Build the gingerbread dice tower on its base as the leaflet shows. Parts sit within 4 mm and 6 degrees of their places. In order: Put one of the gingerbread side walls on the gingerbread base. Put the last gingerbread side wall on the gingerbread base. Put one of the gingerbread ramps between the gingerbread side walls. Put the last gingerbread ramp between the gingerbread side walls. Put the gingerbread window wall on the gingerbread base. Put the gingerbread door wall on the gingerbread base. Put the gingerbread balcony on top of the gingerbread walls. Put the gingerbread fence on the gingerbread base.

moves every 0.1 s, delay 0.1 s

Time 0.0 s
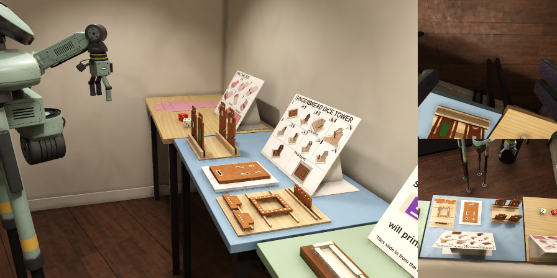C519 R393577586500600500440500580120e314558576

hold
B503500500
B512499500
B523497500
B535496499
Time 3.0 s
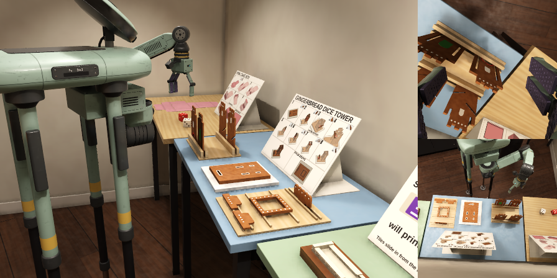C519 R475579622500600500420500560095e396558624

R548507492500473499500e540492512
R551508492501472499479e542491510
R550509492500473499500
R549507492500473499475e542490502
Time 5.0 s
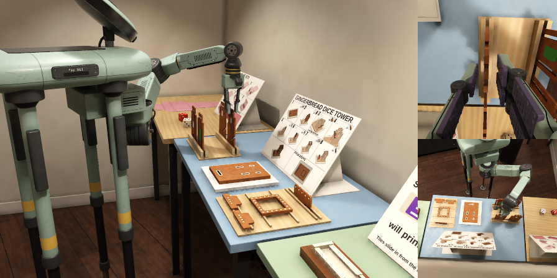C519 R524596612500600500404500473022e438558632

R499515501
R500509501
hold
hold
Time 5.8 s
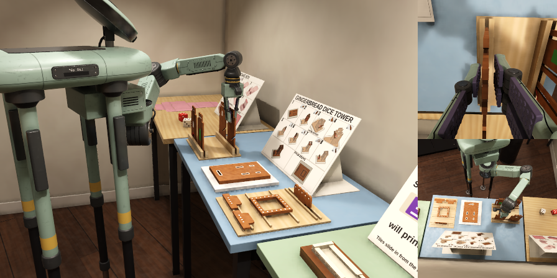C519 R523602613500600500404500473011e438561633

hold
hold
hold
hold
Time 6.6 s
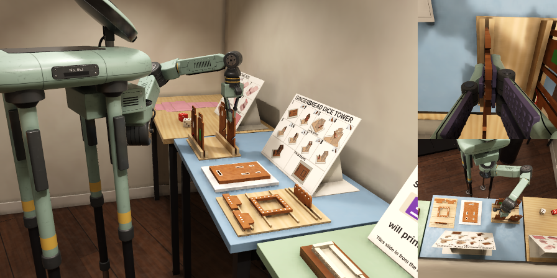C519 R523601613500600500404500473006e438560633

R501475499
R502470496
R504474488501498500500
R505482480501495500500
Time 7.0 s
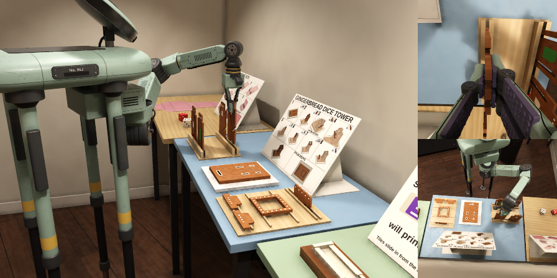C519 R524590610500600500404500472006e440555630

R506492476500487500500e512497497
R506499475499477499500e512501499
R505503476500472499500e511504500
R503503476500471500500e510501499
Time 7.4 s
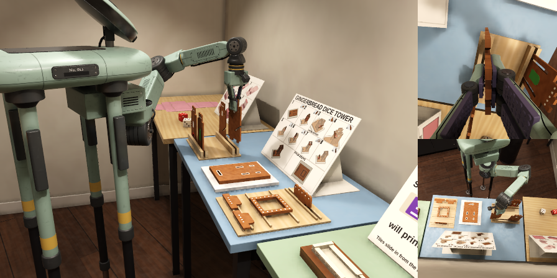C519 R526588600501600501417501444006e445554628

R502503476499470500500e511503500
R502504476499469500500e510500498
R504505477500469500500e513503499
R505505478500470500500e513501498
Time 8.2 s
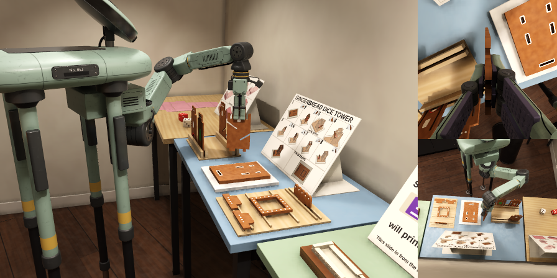C519 R529592579500600500494500400006e456555626

R502503479500474499500e513502497
R502503481500479500500e512502497
R502503484499488500500e509500496
R502502489e506498496
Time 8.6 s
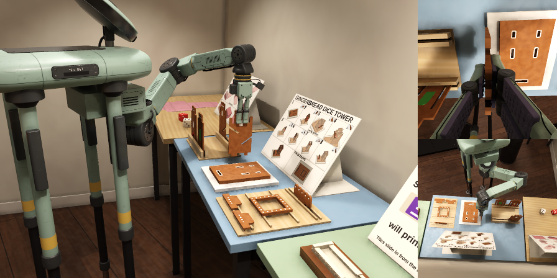C519 R530594570500600500524500403006e461555624

R501501494e503499498
R500500498500500500500e501500500
R500500500
hold
R501500499
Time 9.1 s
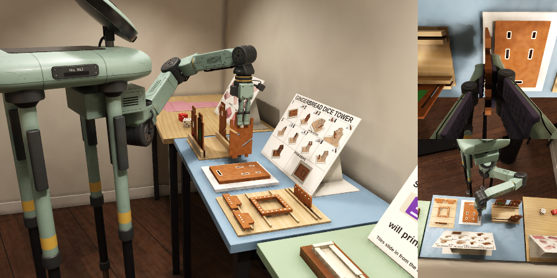C519 R530594569500600500525500403006e462555624

R503501493
R505502484e516506496
R509502473e527510493
R512502465499499500500e529504487
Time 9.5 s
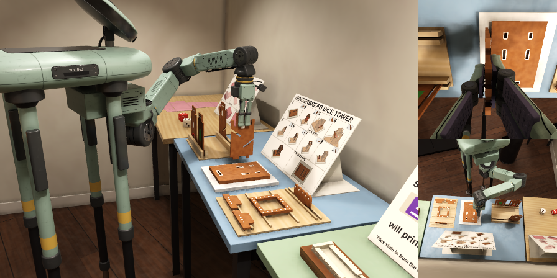C519 R531594564500600500525500403006e469557622

R513501460
R513500459499500499500e531500480
R510501464e530509484
R505503474e521508489
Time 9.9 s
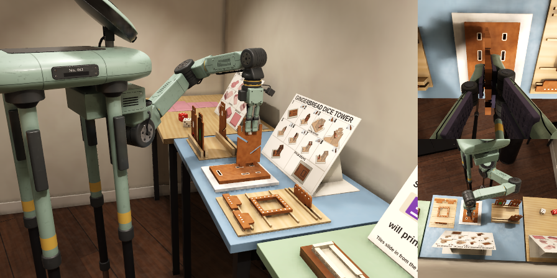C519 R537595546500600499525499403006e482557613

R503504484
R502505491
R501504496
hold
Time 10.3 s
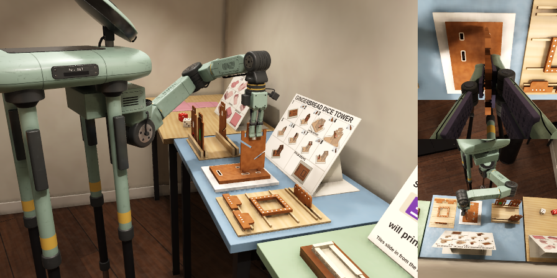C519 R538597540501600499525499403006e485558611

hold
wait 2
R500500501
R499502501
R499503500
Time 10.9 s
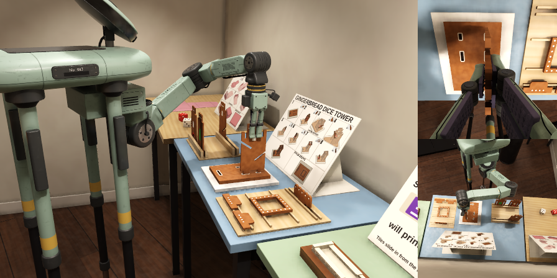C519 R538597540501600499525499403006e485558611

hold
R500502499500500501500
R500502498
R500501498
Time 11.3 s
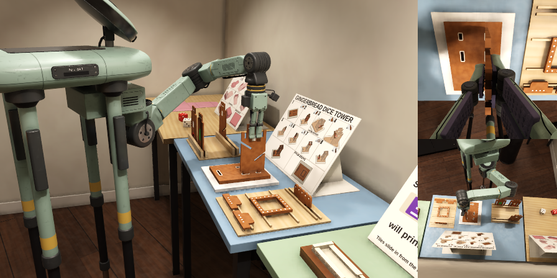C519 R538597540501600499525499403006e486558611

R500501497
hold
R501500497
hold
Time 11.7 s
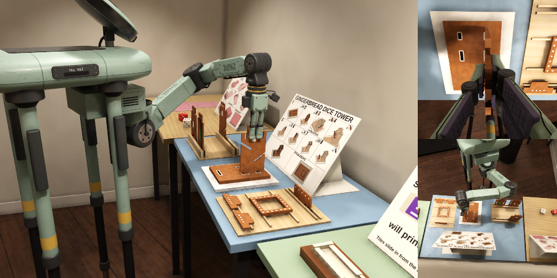C519 R538598539500600500525500403006e486558610

hold
R500501499
R500501500
R500500502
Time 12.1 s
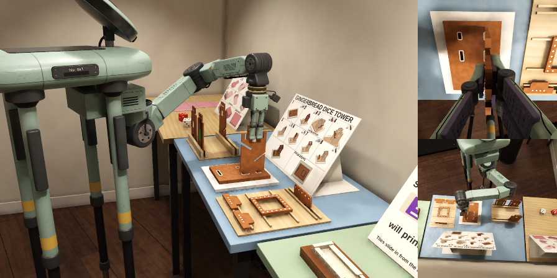C519 R538598539500600500525500403006e486558610

R499500502
R499500502
hold
hold
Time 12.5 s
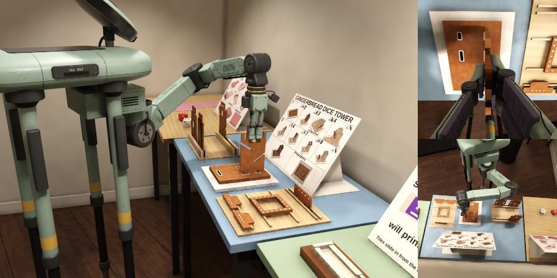C519 R538598540500600498525498403006e485559611

R500500500
hold
R500501500
R500502500
R500503500
R500504500
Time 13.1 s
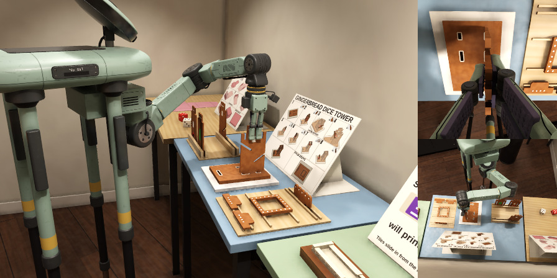C519 R538599540500600499525499403006e486559611

R500504500
R500503499
R500502499
R500501500
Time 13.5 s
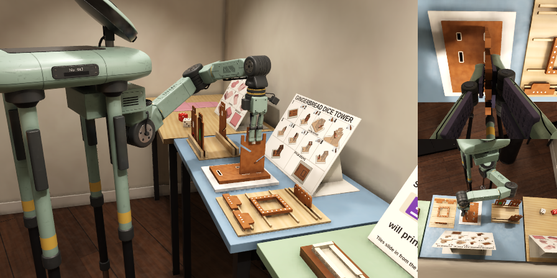C519 R538600540500600499525499403006e486559611

hold
hold
R500501500500500500520
hold
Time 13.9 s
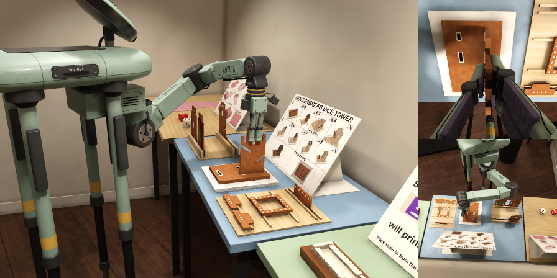C519 R538600540500600499525499403006e486559611

hold
hold
hold
hold
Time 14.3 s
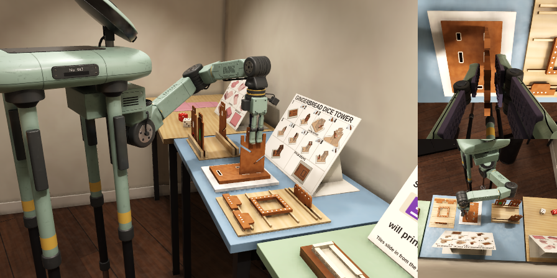C519 R538601540500600499525499403026e486560611

hold
hold
R501493500
R501483500500500500505
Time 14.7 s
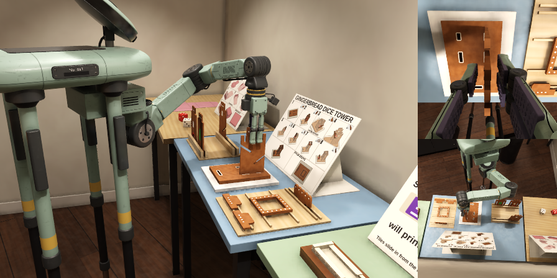C519 R538600540500600499525499403026e486559611

R499470500
R497461504500501500507
R494466515500506500500
R492478528500512500500
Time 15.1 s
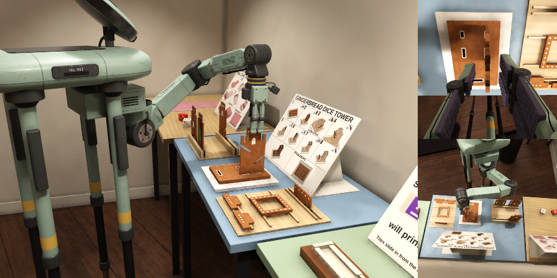C519 R537586541500600499523498403033e483554610

R491491539500518500500
R490499547500521500500e484522526
R490501551501522500500e477516525
R490500551501523500505e469505521
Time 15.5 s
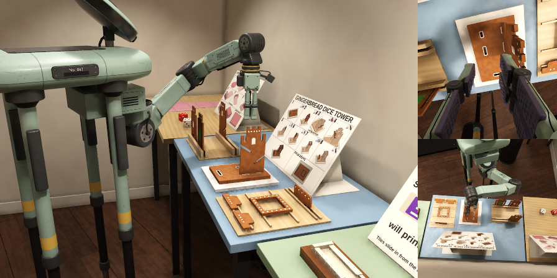C519 R533583559501600498496498400033e475560620

R489500552501523500500e464499519
R489501552501523500503e465500516
R490501552501523500500e466500513
R490501551501522501500e468500511
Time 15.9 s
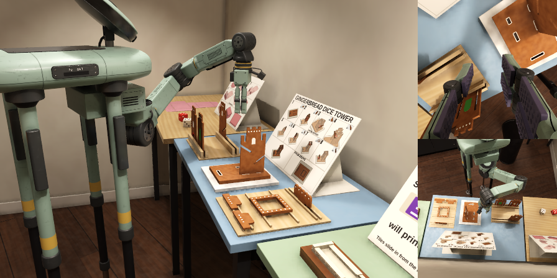C519 R529583582500600499462499408037e459561628

R488501550501522501500e467498509
R488503551501523500500e469500508
R488503552501524500500e470498505
R488501553501523500503e474499504
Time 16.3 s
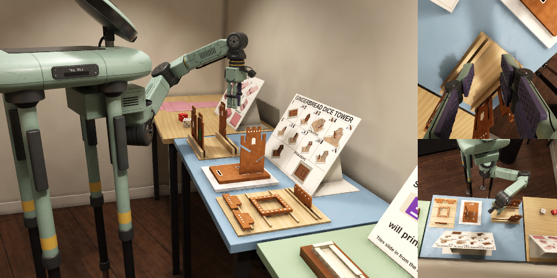C519 R525584605500600499433499426036e446561632

R488499552501523500500e477498502
R487500552501523500500e480499502
R487500552501523500500e484502502
R487501549501522500500e486499500
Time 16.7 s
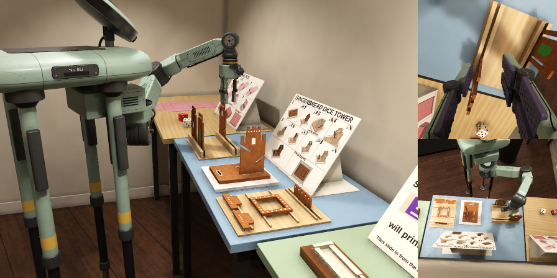C519 R519584628500600500412500453039e437561633

R489503539501517500500e489499500
R492503528501511500500e493502501
R496503518501506500500
R498502510
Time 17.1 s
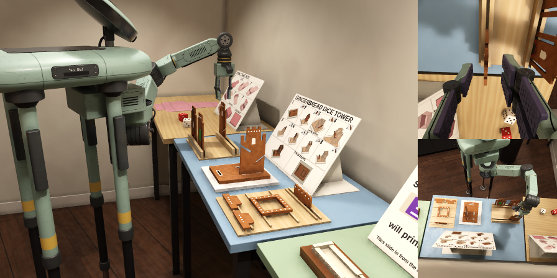C519 R515585644500600500403500474039e434561634

R499501504
hold
hold
hold
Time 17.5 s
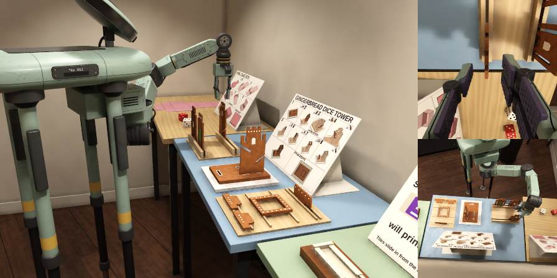C519 R515586646500600501403500475039e434562634

R501505497500500500492
R501511495499499500487
R501520497
R501528499500500499487
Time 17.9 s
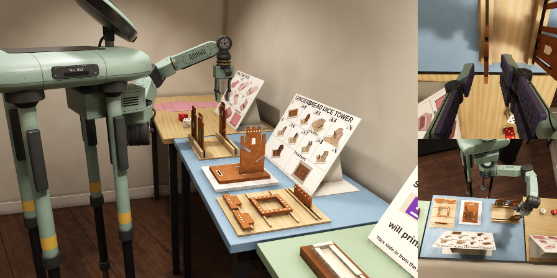C519 R515590645500600500403500474028e433564635

R500530499
R499526499500500500500e492506502
R499518499e493497499
R499510500e495495498
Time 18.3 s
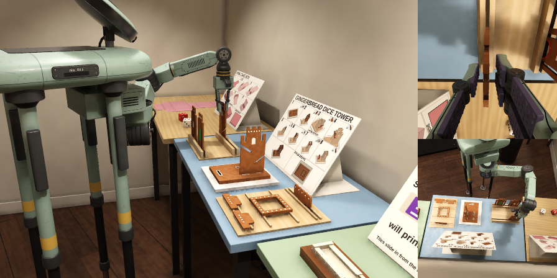C519 R515602644500600500403500474022e429567636

Re499497499
hold
R500500500500500500478
hold
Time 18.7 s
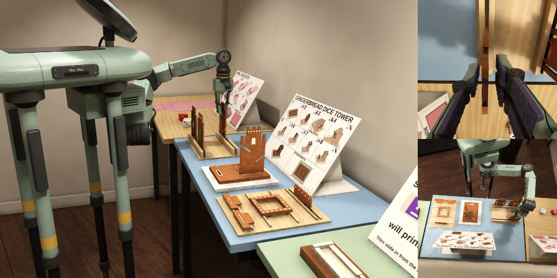C519 R515602644500600500403500474021e429566636

hold
hold
hold
hold
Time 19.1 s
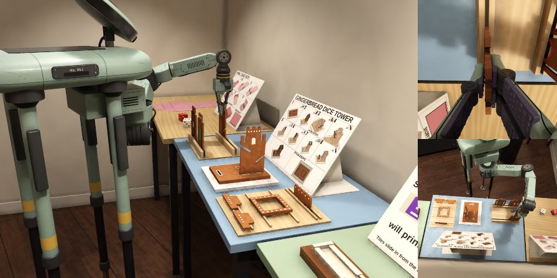C519 R515602644500600500403500474006e429566636

hold
hold
hold
hold
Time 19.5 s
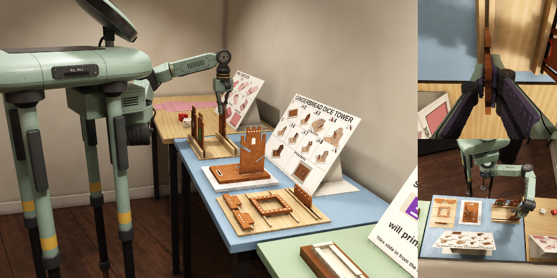C519 R515603644500600500403500474006e429566636

R500492500
R500483500
R501474498
R501469495
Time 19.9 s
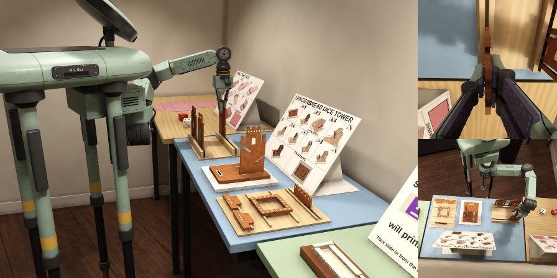C519 R515596644500600500403500474006e430563635

R504474487500499500500
R506483478500496500500
R508493467500486500500
R509499459500476500500
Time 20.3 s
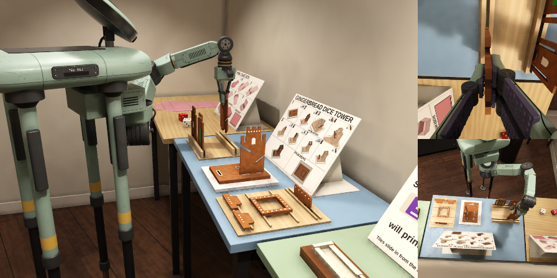C519 R517588635500600500406501465006e432558632

R509502454500471500500
R510503454499470500500e508493496
R510504454499469500500e515502501
R510503454499470500500e516501500
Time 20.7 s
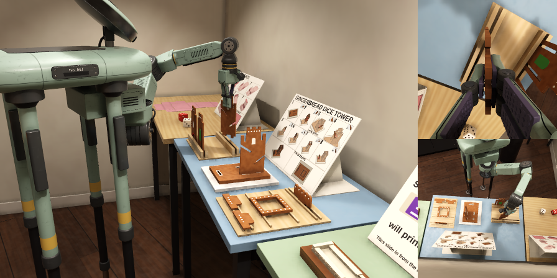C519 R521589614500600501432501427006e436554630

R509503455499470500500e517499498
R508503455499469500500e519499497
R509504456500469500500e522502498
R509504457500470500500e524504498
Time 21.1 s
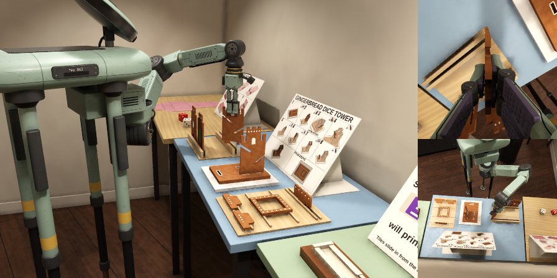C519 R524591595500600501471501404006e445554628

R510504456499469500500e526501495
R510503456499470500500e528501494
R509503458500474500500e528502493
R508505464500479500500e526505494
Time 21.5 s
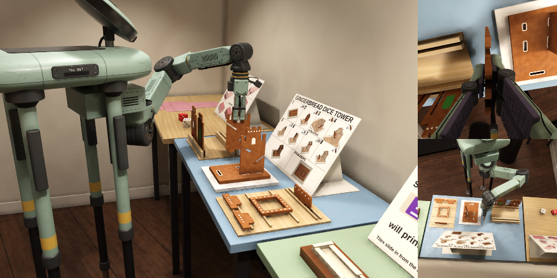C519 R528592575500600500514501401006e457554625

R505505475499487500500e518505496
R503504487
R502502495
hold
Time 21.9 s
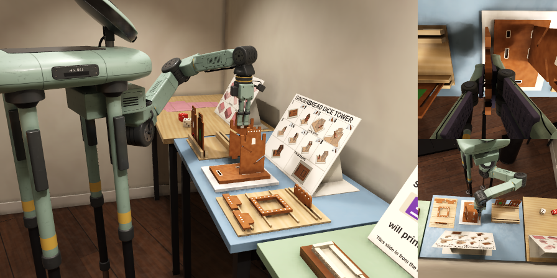C519 R530594568499600500525500403006e463555624

hold
hold
R501500495
R504501488500500499500
R506501479e520508496
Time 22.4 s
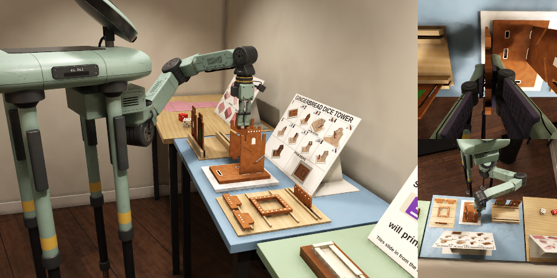C519 R530594566500600499525500403006e464555623

R507501474499500500500e526512494
R506502479e518506494
R504504487
R502505493
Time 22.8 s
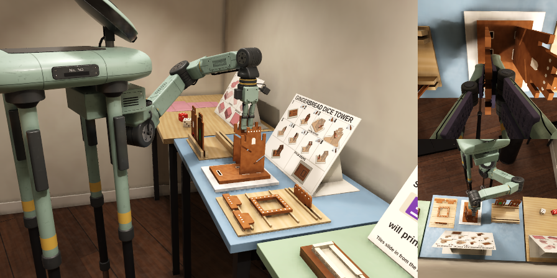C519 R533595557500600499525499403006e473558620

R501505496
R501502498
hold
hold
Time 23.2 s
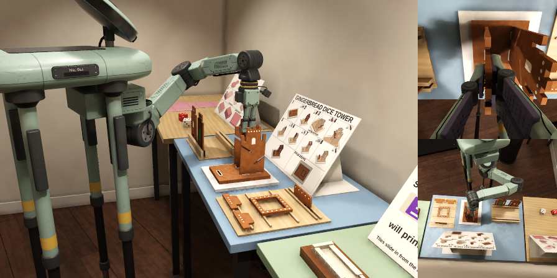C519 R533597555500600499525499403006e473558620

hold
R499501500500500499500
R499502500
R499503501
R500502500
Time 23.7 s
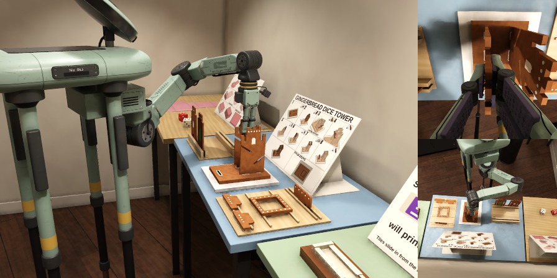C519 R533598555501600499525498403006e473558620

R500501499499500500500
R501501498
R501501498
R501501497
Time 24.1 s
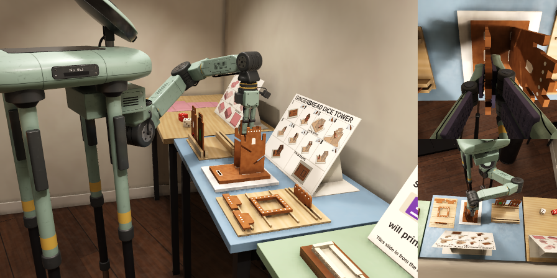C519 R533598555501600498525498403006e473558620

R501501497
R501500497
R501500497
hold
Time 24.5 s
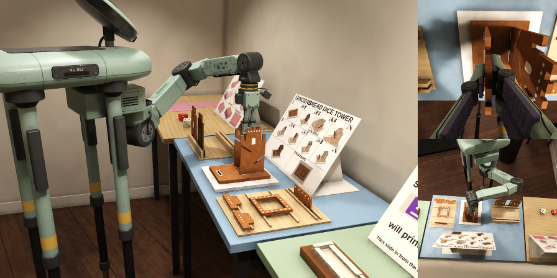C519 R533599555500600500525500403006e474558619

hold
R500501500
R500501501
R500501502
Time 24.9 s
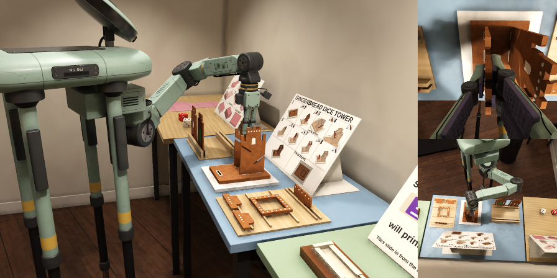C519 R533599555500600500525500403006e474558620

hold
R500500500
hold
hold
hold
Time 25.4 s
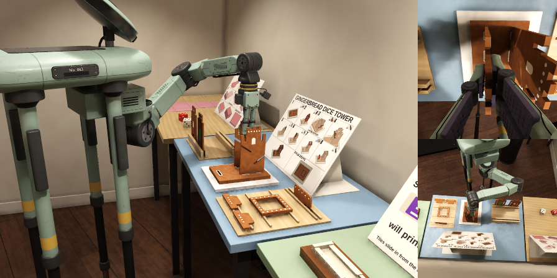C519 R533599555501600498525498403006e473559620

R500502499
R500504499
R501505499
R501504499
hold
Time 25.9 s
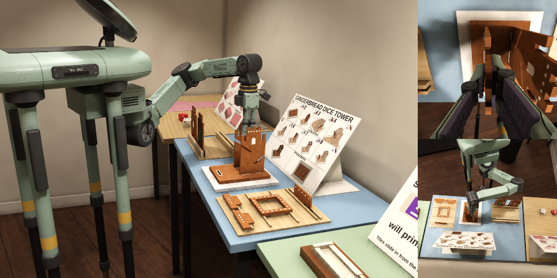C519 R533600555500600499525499403006e474559620

hold
R500500500500500500500
hold
hold
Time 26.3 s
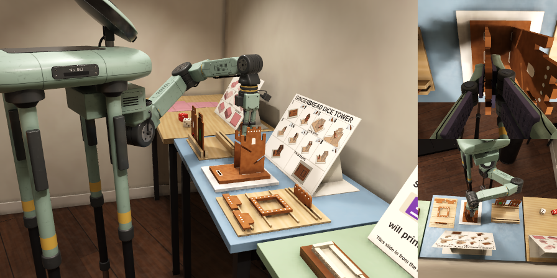C519 R533600555500600499525499403006e474559620

hold
R500500500500500500520
hold
hold
